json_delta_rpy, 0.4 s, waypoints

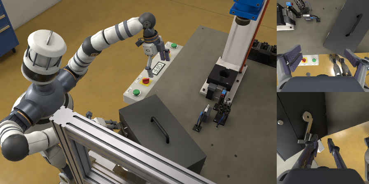R 347 73 79, 25 67 -70, -47 -55 -69, 30. L 467 299 351, 29 -1 -96, -4 -100 0, 120. Camera 826 -497 1138, -34 58 -74, 86 50 0

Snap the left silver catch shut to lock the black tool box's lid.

{"right": {"position": {"x": 17.7, "y": -9.2, "z": 40.5}, "rotation": {"roll": 0.2, "pitch": -0.2, "yaw": 0.3}}, "left": {"position": {"x": 0.1, "y": 0.3, "z": -0.3}, "rotation": {"roll": 0.0, "pitch": 0.1, "yaw": 0.0}}}
